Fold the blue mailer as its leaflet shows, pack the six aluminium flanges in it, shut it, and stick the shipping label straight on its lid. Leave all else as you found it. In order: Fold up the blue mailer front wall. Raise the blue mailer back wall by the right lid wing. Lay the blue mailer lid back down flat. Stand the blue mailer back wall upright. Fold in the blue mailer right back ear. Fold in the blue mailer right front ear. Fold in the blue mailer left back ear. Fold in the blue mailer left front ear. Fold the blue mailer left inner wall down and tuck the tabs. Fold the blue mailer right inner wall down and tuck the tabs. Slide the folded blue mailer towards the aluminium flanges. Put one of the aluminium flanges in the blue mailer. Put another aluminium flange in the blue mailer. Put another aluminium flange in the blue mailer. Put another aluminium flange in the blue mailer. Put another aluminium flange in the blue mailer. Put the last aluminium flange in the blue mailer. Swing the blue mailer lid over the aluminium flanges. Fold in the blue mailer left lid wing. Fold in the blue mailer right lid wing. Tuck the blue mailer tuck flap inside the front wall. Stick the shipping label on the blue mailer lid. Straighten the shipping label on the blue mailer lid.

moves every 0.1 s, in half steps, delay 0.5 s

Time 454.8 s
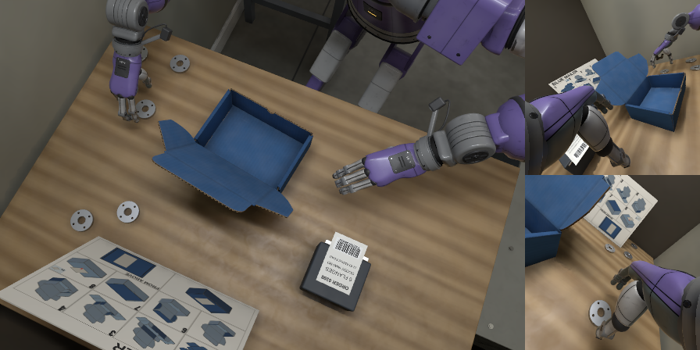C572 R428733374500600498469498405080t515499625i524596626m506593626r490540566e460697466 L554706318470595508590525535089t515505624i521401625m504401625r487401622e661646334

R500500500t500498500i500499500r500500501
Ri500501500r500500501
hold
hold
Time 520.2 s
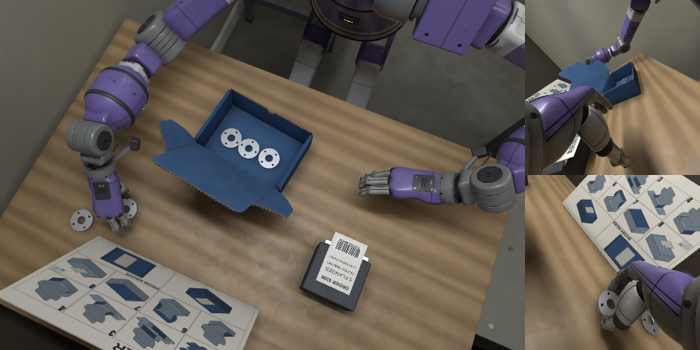C572 R420742310500600500503500400048t515515624i524577626m507578625r490542556e445705401 L572722313474597506594526480089t515505624i521401625m504401625r487401622e663674348

R528502560502468500500t501507500
R528500560502468498500
R528498560502468498500r500500501
R530498560500468498500
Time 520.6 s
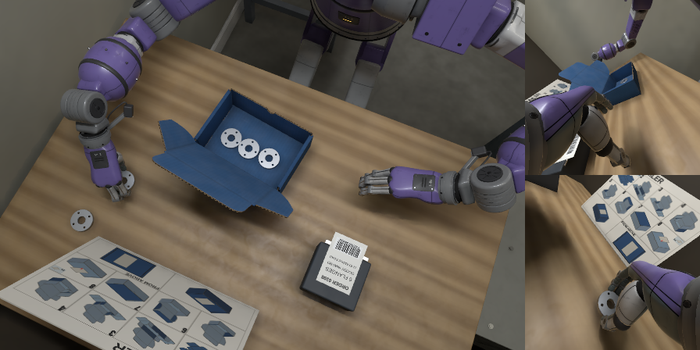C572 R419742327500600499515499401048t514514624i524577626m506578625r490543556e441705418 L572721313474597506594526480089t515505624i521401625m504401625r487401622e663674348

R534500560500468498500
R542500560502470498500
R552500558502470500500
R562500558500470500500
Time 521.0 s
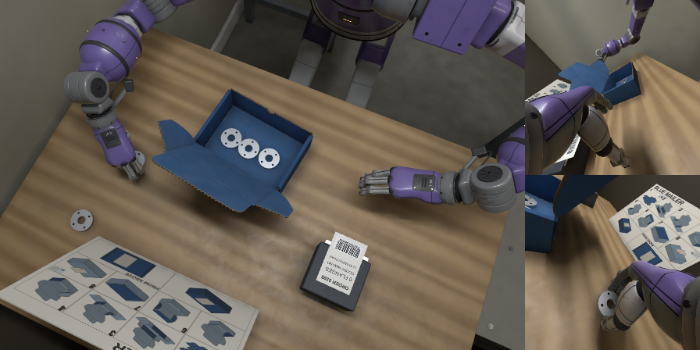C572 R424742340500600499537499407048t515514624i524576625m507577625r490542558e440703429 L572721313474597506594526480089t515505624i521401625m504401625r487401622e663674348

R570500559500472498500
R568500553502476498500
R564500542502478498500
R552500532502482498500
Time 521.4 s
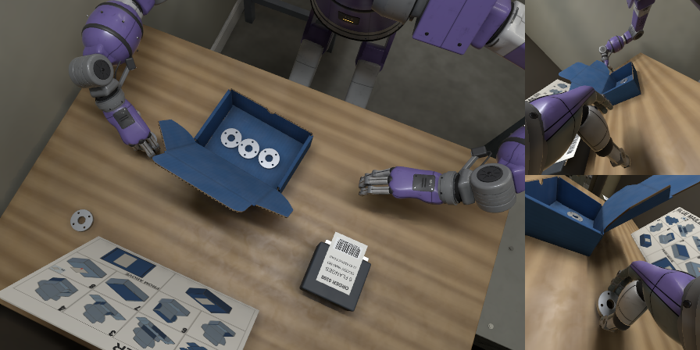C572 R433742355500600500560500420048t515514625i524576625m507577625r490542558e439699443 L572721313474597506594526480089t515505624i521401625m504401625r487401622e663674348

R534500520500488498500
R518500510
R506500504
hold
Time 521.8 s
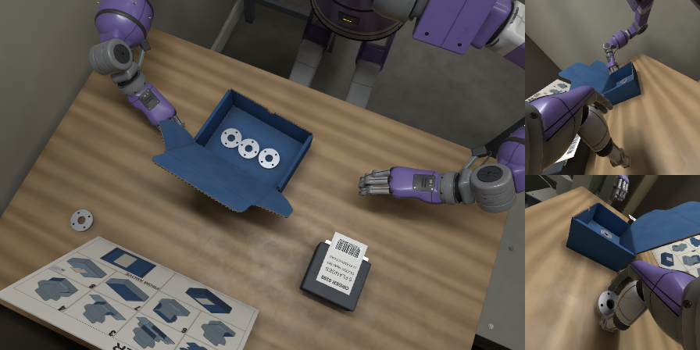C572 R445742365500600499573500431048t515514625i524576625m507577625r490542558e441696451 L572721313474597506594526480089t515505624i521401625m504401625r487401622e663674348

hold
R500482500
R500460500
R500440500
